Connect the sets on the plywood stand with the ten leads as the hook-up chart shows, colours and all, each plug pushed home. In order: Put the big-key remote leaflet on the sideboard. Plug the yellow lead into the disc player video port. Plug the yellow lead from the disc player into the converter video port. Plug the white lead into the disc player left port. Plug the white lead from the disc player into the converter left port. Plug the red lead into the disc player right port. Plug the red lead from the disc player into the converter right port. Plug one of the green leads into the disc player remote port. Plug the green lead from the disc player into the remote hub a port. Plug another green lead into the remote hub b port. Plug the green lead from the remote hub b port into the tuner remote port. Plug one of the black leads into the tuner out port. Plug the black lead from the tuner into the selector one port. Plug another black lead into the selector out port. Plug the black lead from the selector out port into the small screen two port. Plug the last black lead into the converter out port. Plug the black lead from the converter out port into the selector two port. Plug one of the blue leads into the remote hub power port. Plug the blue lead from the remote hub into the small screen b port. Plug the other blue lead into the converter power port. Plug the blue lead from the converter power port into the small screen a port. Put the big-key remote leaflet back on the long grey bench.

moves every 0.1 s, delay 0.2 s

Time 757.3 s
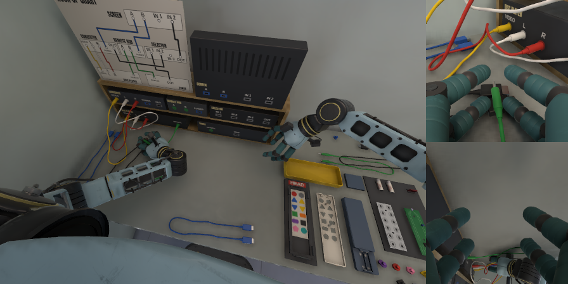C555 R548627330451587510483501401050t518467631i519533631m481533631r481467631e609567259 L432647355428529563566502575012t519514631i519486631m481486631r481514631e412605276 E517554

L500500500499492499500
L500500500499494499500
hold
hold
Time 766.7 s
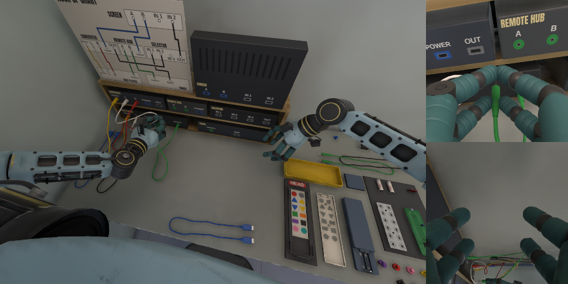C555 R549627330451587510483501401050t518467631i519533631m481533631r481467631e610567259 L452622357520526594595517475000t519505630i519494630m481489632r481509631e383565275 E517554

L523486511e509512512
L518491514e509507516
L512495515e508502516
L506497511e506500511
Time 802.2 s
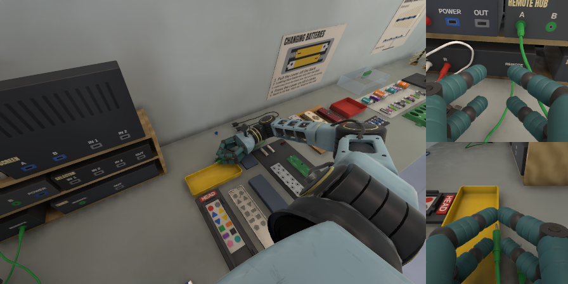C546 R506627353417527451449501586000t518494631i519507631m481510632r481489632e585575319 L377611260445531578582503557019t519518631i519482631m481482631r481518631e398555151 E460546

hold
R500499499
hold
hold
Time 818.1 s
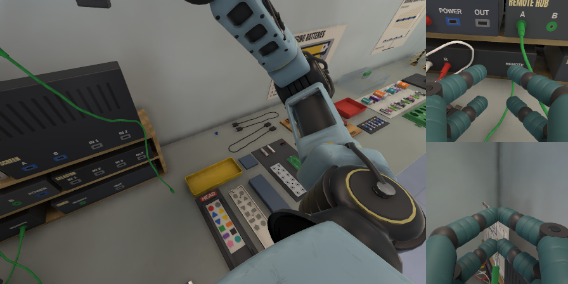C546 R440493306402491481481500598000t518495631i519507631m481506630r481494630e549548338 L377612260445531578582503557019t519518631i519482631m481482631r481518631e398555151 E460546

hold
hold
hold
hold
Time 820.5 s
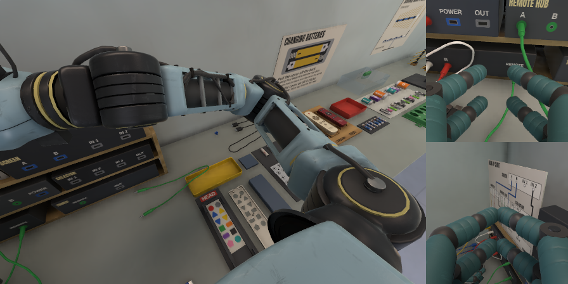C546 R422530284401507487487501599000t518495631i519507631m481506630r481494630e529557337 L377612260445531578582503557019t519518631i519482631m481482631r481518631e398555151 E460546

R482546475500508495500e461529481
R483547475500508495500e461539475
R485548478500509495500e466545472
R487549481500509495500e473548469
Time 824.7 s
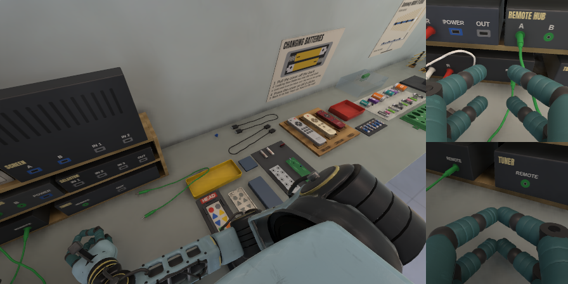C546 R415630284423537552557502582000t518495631i519507631m481506630r481494630e526619284 L377610260445531578582503557019t519518631i519482631m481482631r481518631e399555151 E460546

R501484500e500479500 L501484500
hold
hold
hold
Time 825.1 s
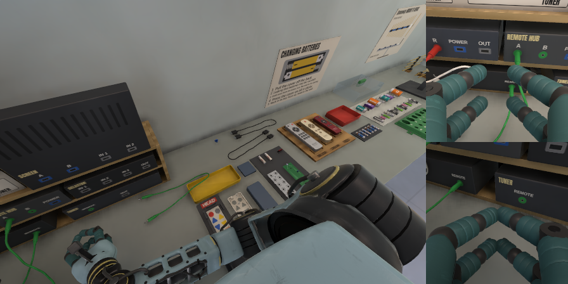C546 R415631284423537552557502582000t518495631i519507631m481506630r481494630e525618284 L377611260445531578582503557019t519518631i519482631m481482631r481518631e398555151 E460546

hold
R506498502500497500500i500494497m500495498r500505498
R511497505500492500500i500493497
R518497509500487499500t500502499i500496498m500497499r500503499
R523496512500482499500t500496500i500502500m500503500r500497500 L502499500
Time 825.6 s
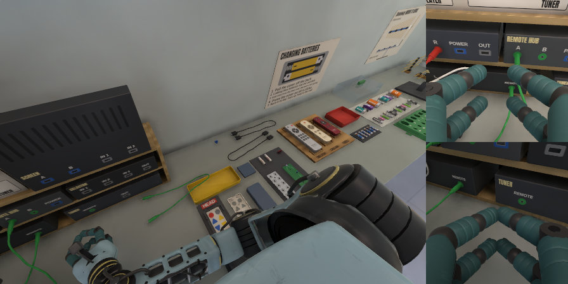C546 R415631284422537551556502583000t518495631i519507631m481506630r481494630e528619285 L377611260445531578582503557019t519518631i519482631m481482631r481518631e399555151 E460546

R526495513500479499500t500493501i500506501m500506501r500494501
R527495513500478499500t500493500i500506500m500507500e541483548
R527496514500477499500t500494500i500506500m500507500r500494500
R527498514500477499500t500495500i500505500m500506500r500495500
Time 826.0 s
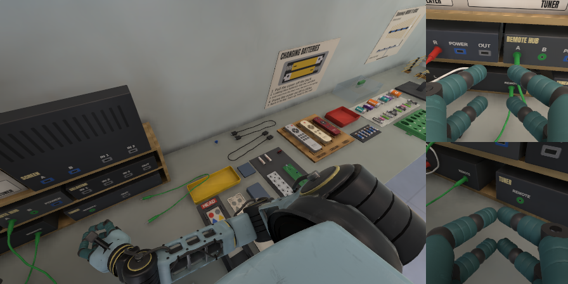C546 R421630287416538538542501591001t518491631i519509631m481508631r481491631e536618294 L377611260445531578582503557019t519518631i519482631m481482631r481518631e399555151 E460546

R528499515499477499500t500496500i500504500r500495500
R528499515499477499500r500497500
R527500516499477499500
R526501517500477499500
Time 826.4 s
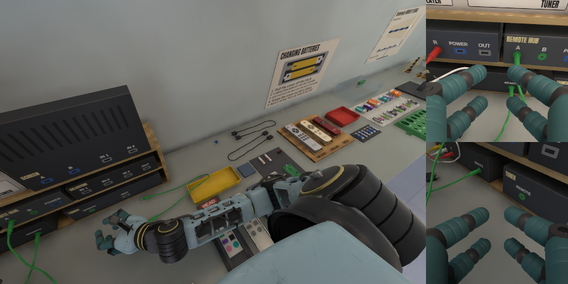C546 R428630290409539516518501598015t518484631i519515631m481516631r481485631e549610309 L377611260445531578582503557019t519518631i519482631m481482631r481518631e399555151 E460546

R525502519500477500500
R524503521500477500500
R523505522499477500500
R523506522499477500500
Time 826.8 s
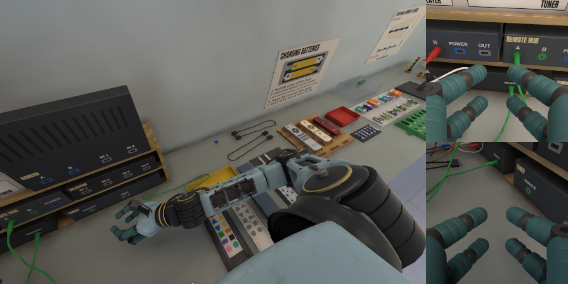C546 R435630294409540493492501600017t518483631i519517631m481517631r481483631e558596321 L377611260445531578582503557019t519518631i519482631m481482631r481518631e398555151 E460546

R522507523499478500500
R523510525500478500500
R524516527500478501500
R524521526499479501500e476469512
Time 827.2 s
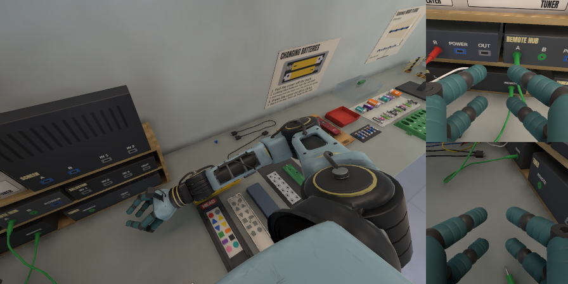C546 R442632299414540469467501594018t518483631i519517631m481517631r481483631e559578331 L377611260445531578582503557019t519518631i519482631m481482631r481518631e398555151 E460546

R522525522499482501500e479488506
R517525517499485501500e482500503
R512519510
hold
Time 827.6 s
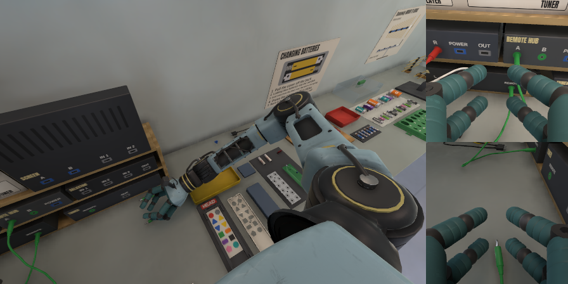C546 R449638306421537451447501585018t518483631i519517631m481517631r481483631e553567336 L377612260445531578582503557019t519518631i519482631m481482631r481518631e398555151 E460546

hold
hold
hold
hold
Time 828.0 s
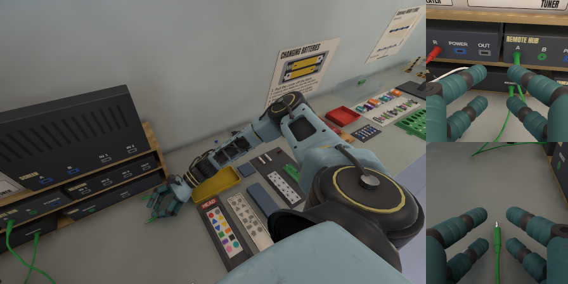C546 R451642308425537444441501580018t518483631i519517631m481517631r481483631e550567336 L377611260445531577582503557019t519518631i519482631m481482631r481518631e399555150 E460546

hold
hold
R500500500
hold
hold
R500500499
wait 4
R500500498
R498501497500499500500i500499500m500499500r500501500
R496501496t500501500
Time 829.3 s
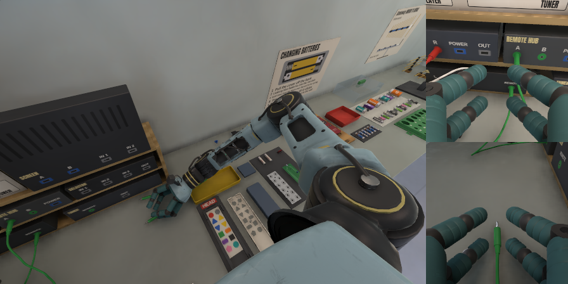C546 R451642308426537444440501580018t518483631i519517631m481517631r481483631e549568336 L377611260445531578582503557019t519518631i519482631m481482631r481518631e399555150 E460546

R495502495
R495502495i500498500m500498500r500502500
R495503495499500501500i500499500m500499500r500501500
R495503496
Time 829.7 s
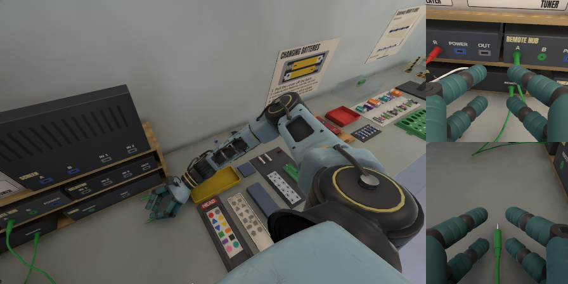C546 R450643307426537444440501580016t518484631i519516631m481516631r481484631e548568336 L377611260445531578582503557019t519518631i519482631m481482631r481518631e399555150 E460546

R495504496
R496505497
R498506497
R499507497
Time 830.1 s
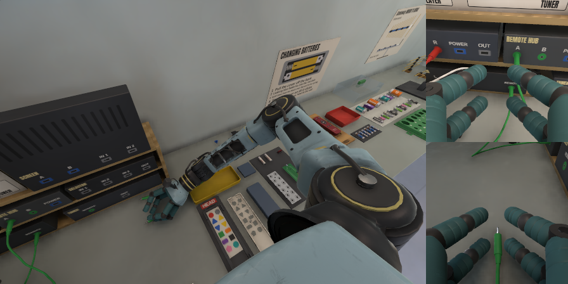C546 R448644306426536443440502580015t518484631i519515631m481515631r481485631e546570336 L377611260445531578582503557019t519518631i519482631m481482631r481518631e399555150 E460546

R499507498
R500506499500499500500
R500505499
hold
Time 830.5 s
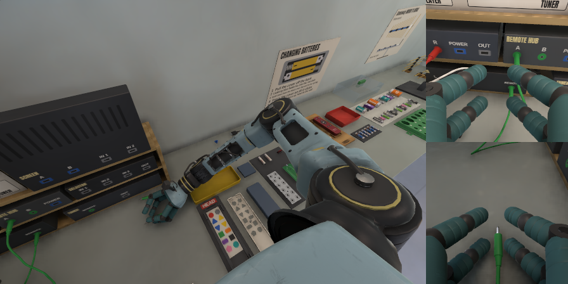C546 R447646305426536443440502580015t518484631i519515631m481515631r481485631e545572336 L377611260445531578582503557019t519518631i519482631m481482631r481518631e399555150 E460546

hold
R501500500
hold
hold
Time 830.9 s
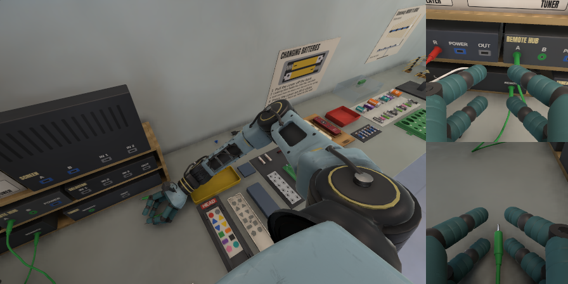C546 R447648305426536442439502579015t518484631i519515631m481515631r481485631e544573336 L377611260445531578582503557019t519518631i519482631m481482631r481518631e399555150 E460546

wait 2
R501500501
R501500502t500504500i500496500m500496500r500504500
Ri500495500
Rt500505500m500495500r500504500
Rt500505500i500495500m500495500r500504500
Rt500505500i500495500m500495500r500505500
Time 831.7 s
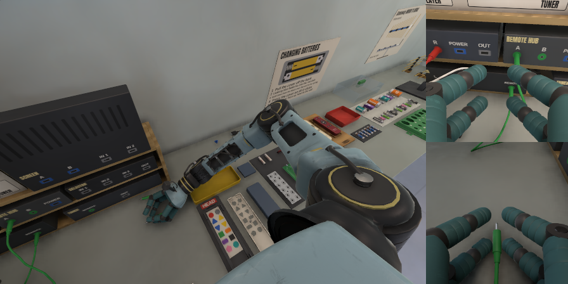C546 R447648305426536443439502579007t518488631i519511631m481513631r481488631e544573336 L377611260445531578582503557019t519518631i519482631m481482631r481518631e399555150 E460546

Rt500505500i500495500m500499500r500499500
Rt500505500i500496500r500499500
R500501499t500502499i500496498m500493497r500506498
Rt500502498i500495497m500491496r500509497
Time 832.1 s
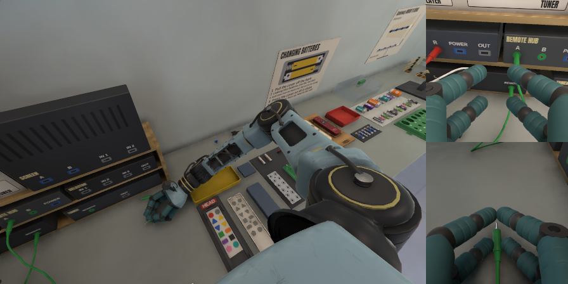C546 R447648306426536443439502579000t518493631i519507631m481512632r481488632e544572336 L377611260445531578582503557019t519518631i519482631m481482631r481518631e399555150 E460546

Rt500504498i500493497m500489497r500511497
Rm500489497
Rr500509497
hold
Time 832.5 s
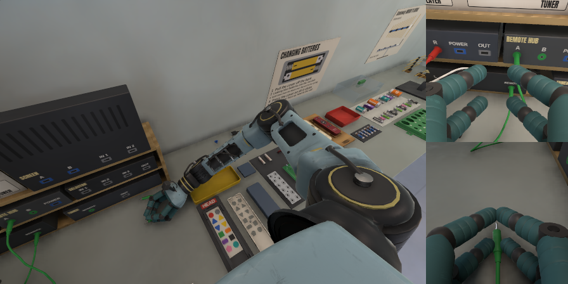C546 R447648306426536443439501579000t518494631i519506631m481511632r481490632e544573336 L377611260445531578582503557019t519518631i519482631m481482631r481518631e398555151 E460546

hold
Rm500490496
Re507509496
Re513515494
Re516519492
R501499498500501500500e516517492
R500495494501502500500e513509495
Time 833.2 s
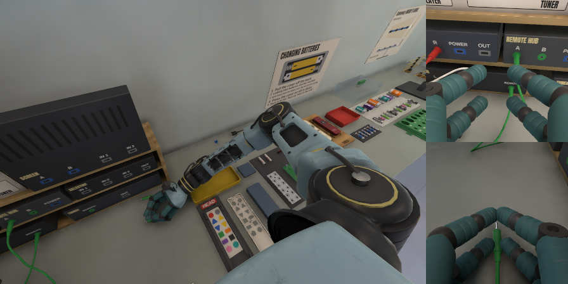C546 R447648305426536442439502579000t518494631i519506631m481511632r481490632e545575335 L377611260445531578582503557019t519518631i519482631m481482631r481518631e398555151 E460546

R499492487501503499500e510503497
R499492477501505499500e510501498
R499493468501507499500e511504497
R501495462501508498500e512508495
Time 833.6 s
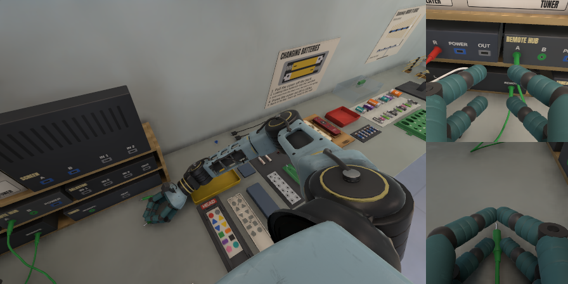C546 R447647303425537444441501580000t518494631i519506631m481511632r481490632e551579333 L377611260445531578582503557019t519518631i519482631m481482631r481518631e398555151 E460546

R502497460501509498500e512513493
R501498461501509499500
R500499464501509499500
R497499469501511499500
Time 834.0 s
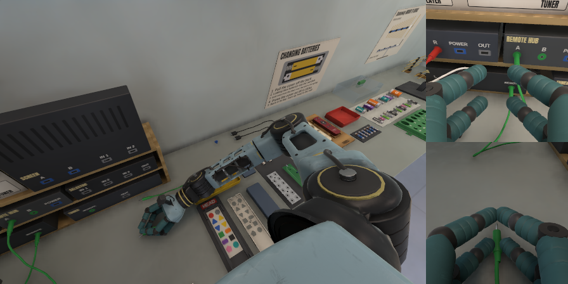C546 R446646294422539451447501585000t518494631i519506631m481511632r481490632e553580332 L377611260445531578582503557019t519518631i519482631m481482631r481518631e398555151 E460546

R494499473500514499500
R492499477500517500500
R491499479500519500500
R490499481500520500500
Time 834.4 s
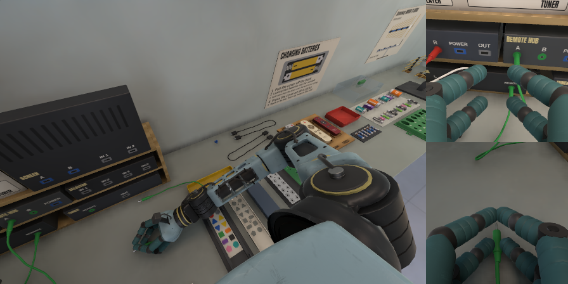C546 R445645282417540462459501591000t518494631i519506631m481510632r481490632e558591325 L377611260445531578582503557019t519518631i519482631m481482631r481518631e399555151 E460546

R489499483500521500500
R488500484500522501500i500493497
R487500486500522501500e501538447
R487500488500522501500e496533447
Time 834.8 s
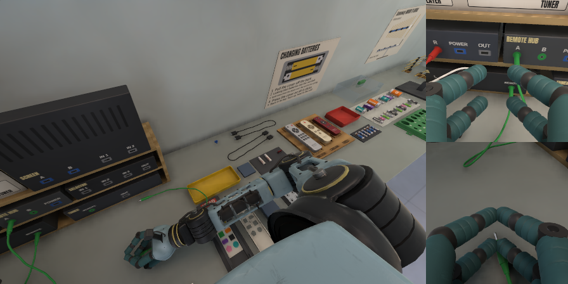C546 R441645277411541480479502598000t518494631i519506631m481506631r481494631e561605311 L377611260445531578582503557019t519518631i519482631m481482631r481518631e398555151 E460546

R486499490500522500500
R486499492500522500500
R485498495500522500500
R484498499501522501500
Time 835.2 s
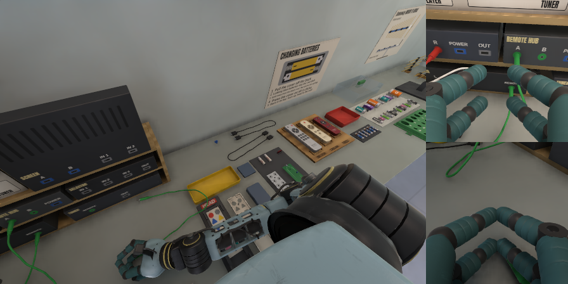C546 R437646274409541501502502600000t518494631i519506631m481506631r481494631e559615295 L377611260445531578582503557019t519518631i519482631m481482631r481518631e398555151 E460546

R483499502500521501500
R482499506500521501500e475512460
R481500508500521500500
R480500511500521500500
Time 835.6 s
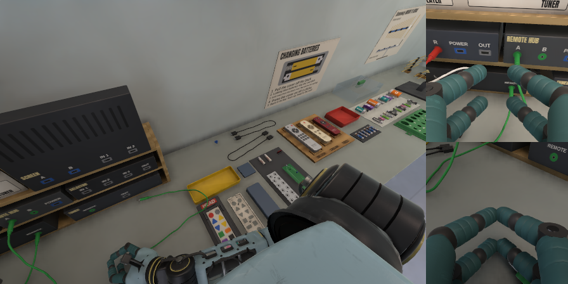C546 R433645275411540520523501597000t518494631i519506631m481506631r481494631e555619284 L377611260445531578582503557019t519518631i519482631m481482631r481518631e398555151 E460546

R479501512501520500500
R478501514501520501500
R477501517501519501500
R476502521501518502500
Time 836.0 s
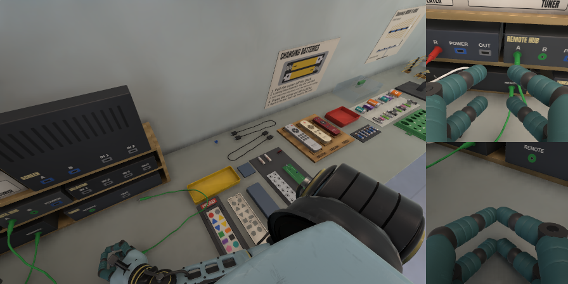C546 R426646279419540542547501589000t518494631i519506631m481506631r481494631e544622271 L377611260445531577582503557019t519518631i519482631m481482631r481518631e398555151 E460546

R477503524502516502500
R480503522502513502500
R485503517501510502500
R491501510
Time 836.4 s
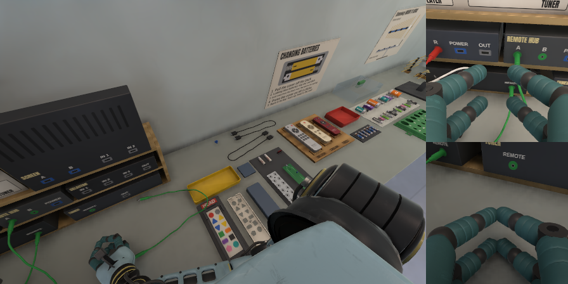C546 R420647285427539556561501579000t518494631i519506631m481506631r481494631e535622266 L377611260445531577582503557019t519518631i519482631m481482631r481518631e399555151 E460546

hold
hold
hold
hold
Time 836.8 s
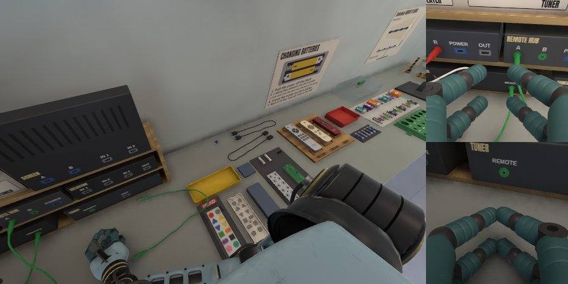C546 R417648290432537563568501573000t518494631i519506631m481506631r481494631e529620265 L378611260445531578582503557019t519518631i519482631m481482631r481518631e399555151 E460546

R501499500e498499504 L501498500
R501494500e498494504 L501494500e500494500
R501487500e499487503 L501486500e500487500
R501478500e499479501 L502478500e500479499
R501470499e500474500 L502469500e501472499
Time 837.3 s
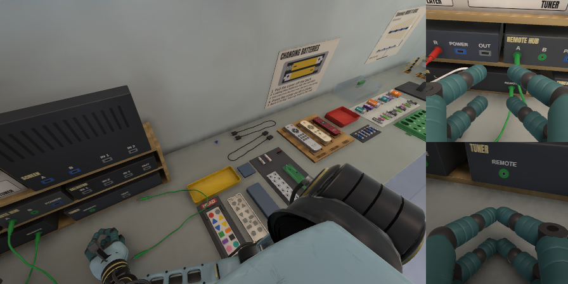C546 R416648290432537563568501573000t518494631i519506631m481506631r481494631e528620266 L377611260445531578582503557019t519518631i519482631m481482631r481518631e399554151 E460546

R501466499e500472499 L502466500e501469498
R502467500e500472499 L502467500e501470499
R501468500e500472499 L502469500e501471499
R501471500e500472500 L501470500e500472499
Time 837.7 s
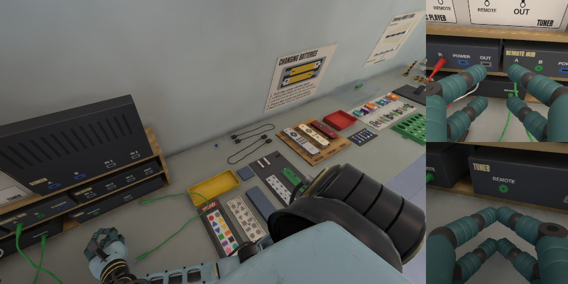C546 R416647290432537563568501573000t518494631i519506631m481506631r481494631e528620266 L377610260445531578582503557019t519518631i519482631m481482631r481518631e399554151 E460546

R501472500e499472500 L501471500e500472500
R501472500e499472500 L501472500e500472500
R502472500e500472500 L501472500e500472500
R502472500e500472500 L502472500e500472500
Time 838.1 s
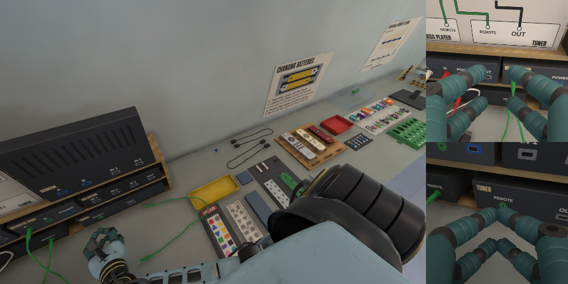C546 R416646290432537563568501573000t518494631i519506631m481506631r481494631e528619266 L377610260445531578582503557019t519518631i519482631m481482631r481518631e399553151 E460546

R502474500e499472500 L502474500e499473501
R501480500e499473501 L502479500e498477502
R501488500
hold
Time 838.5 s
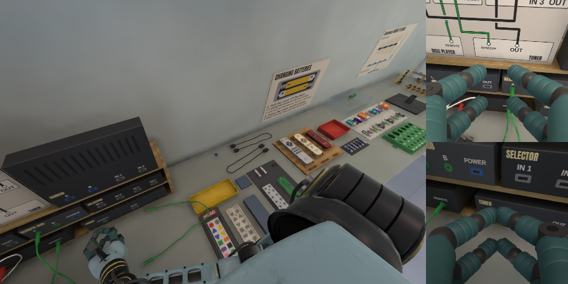C546 R416646290432537563568501573000t518494631i519506631m481506631r481494631e528619266 L377610260445531578582503557019t519518631i519482631m481482631r481518631e399554151 E460546

hold
hold
hold
R510499505500499499500i500494497
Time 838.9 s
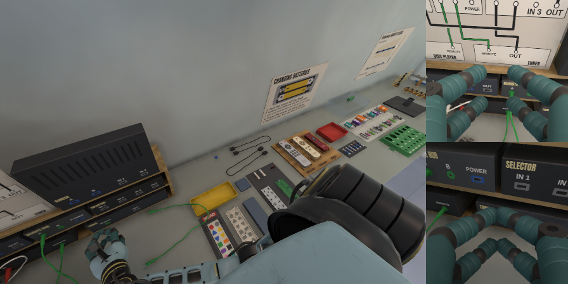C546 R416648290432537563568501573000t518494631i519506631m481506631r481494631e528620266 L378611260445531578582503557019t519518631i519482631m481482631r481518631e399555151 E460546

R520500511499497498500
R532501520497495497500t500502499i500496498m500497499r500503499
R541501527496493496500t500497500i500502500m500503500r500497500
R546501531496492495500t500494500i500506500m500506500r500494500e550500529
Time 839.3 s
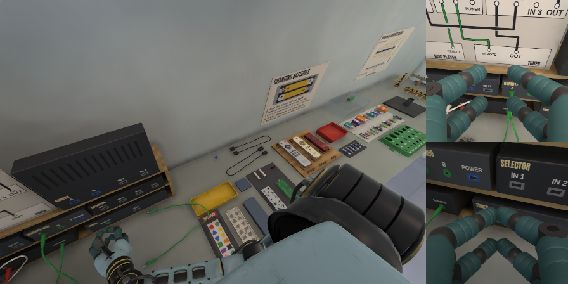C546 R420648292431539561567501575000t518494631i519506631m481506631r481494631e531621267 L378611260445531578582503557019t519518631i519482631m481482631r481518631e399555151 E460546

R548500533496491494500t500494500i500506500m500506500r500494500e552496534
R549501531496491494500t500494500i500507500m500506500r500494500e552491537
R550503530496491494500t500495500i500506500m500506500r500494500e552487537
R552504529496491494500e553481538
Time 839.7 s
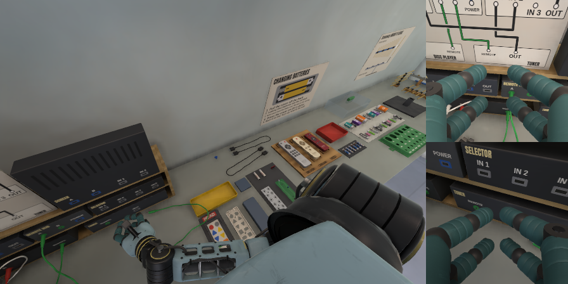C546 R433649301428546553560501580007t518488631i519511631m481511631r481488631e546622275 L377611260445531578582503557019t519518631i519482631m481482631r481518631e398555151 E460546

R553506529496491494500t500496500i500504500m500504500r500496500e552475539
R554507528496492494500e551469539
R553508528496492493500
R552510528495494492500
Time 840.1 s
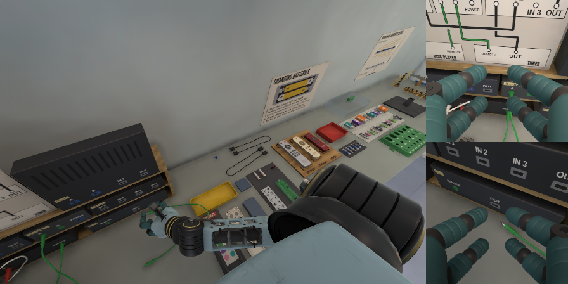C546 R451651312427553542550501587019t518482631i519517631m481517631r481483631e567614290 L377611260445531578582503557019t519518631i519482631m481482631r481518631e398555151 E460546

R551512527495495491500
R550516526495496490500
R549518525495496490500e527459528
R549522524495496490500e522459526
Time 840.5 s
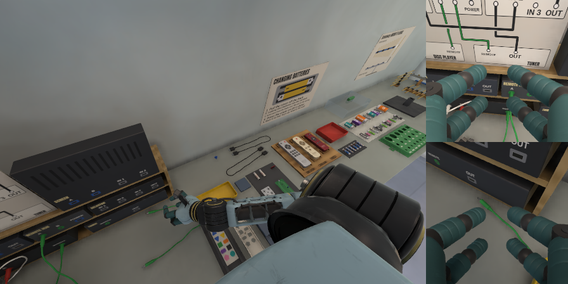C546 R465655319429561535545502589020t518482631i519518631m481518631r481482631e577605298 L377611260445531578582503557019t519518631i519482631m481482631r481518631e398555151 E460546

R548523523495496490500
R542521520496497491500
R533517516497498493500
R521511510
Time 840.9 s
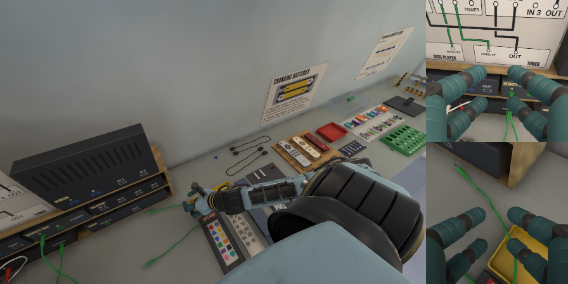C546 R480662326434570528541502591020t518482631i519518631m481518631r481482631e585592307 L377611260445531578582503557019t519518631i519482631m481482631r481518631e398555151 E460546

R511506505499499498500
R505502501
hold
hold
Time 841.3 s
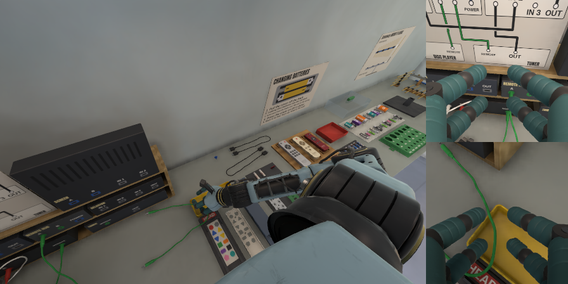C546 R487666330437574525539502592020t518482631i519518631m481518631r481482631e587586310 L377611260445531578582503557019t519518631i519482631m481482631r481518631e398555151 E460546

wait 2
Ri500499500
R499501499500500499500t500504499i500494498m500495499r500505499
R497503499t501500500i500499500m500501500r500499500
R496505500t500503499i500496499m500496499r500504499
R496505500499500499500t500499500i500501500m500501500r500499500
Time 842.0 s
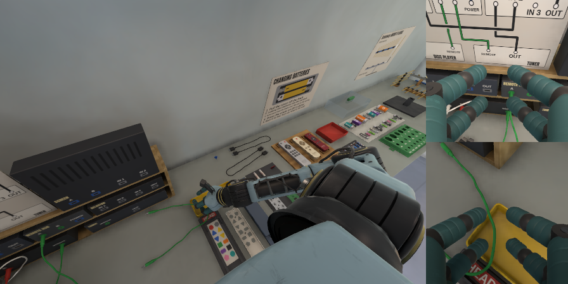C546 R487666330438574525539502592016t518483631i519515630m481516630r481484630e587586310 L377611260445531578582503557019t519518631i519482631m481482631r481518631e398555151 E460546

R496505500499500498500t500503499i500496499m500495499r500505499
R497505500i500496499m500495499r500505499
R497505500499500498500t500502501i500500501m500499501r500501501
R497506500t500501500i500498500m500498500r500501500
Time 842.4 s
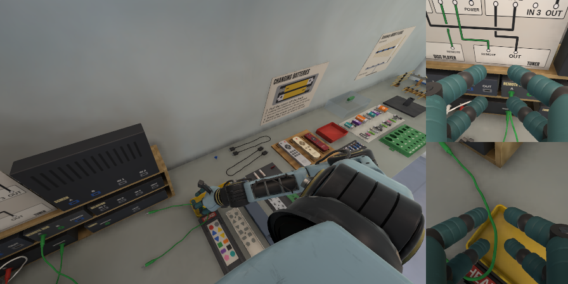C546 R485668330439575524539502592013t519485630i519514630m481514630r481486630e586588310 L377611260445531578582503557019t519518631i519482631m481482631r481518631e398555151 E460546

R497506500500500498500t500498501i500503501m500502501r500498501
R498507500t500502499i500496499m500496499r500504499
R499507500499500498500t500499501i500501501m500501501r500499501
R499507499t500503499i500496499m500496499r500504499
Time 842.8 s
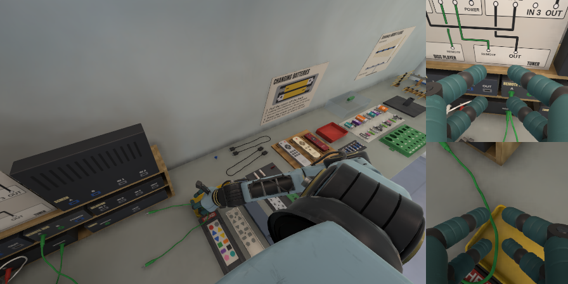C546 R484670330440576524539502592012t519485630i519513630m481513630r481487630e584590310 L377611260445531578582503557019t519518631i519482631m481482631r481518631e398555151 E460546

R499507499499500498500t500500501i500503501m500503501r500498501
R500507499
R500507499499500498500i500503501m500503501
R500507499499500498500
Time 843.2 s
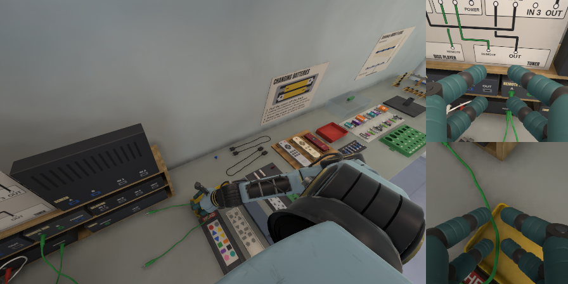C546 R484673330442578523539502592010t519486631i519513631m481513631r481488631e582592310 L377611260445531578582503557019t519518631i519482631m481482631r481518631e398555151 E460546

R500507500
R501505500
R501503500500500499500
hold
